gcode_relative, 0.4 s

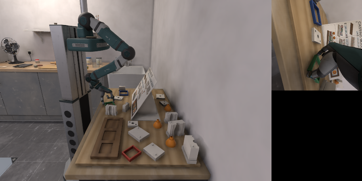R 186 -1 30, 31 -39 -87, 78 62 0, 45, tips 15 5 124, 15 87 126, 6 44 70. Base. Camera 626 -952 528, -21 91 -36, 97 24 2

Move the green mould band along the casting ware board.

G91 G1 X5.0 Y0.1 Z17.8 A0.0 B0.0 C0.0 S51.2
M100 (thumb) 0.0 -7.4 -0.1
M100 (index) -0.1 7.1 -0.1
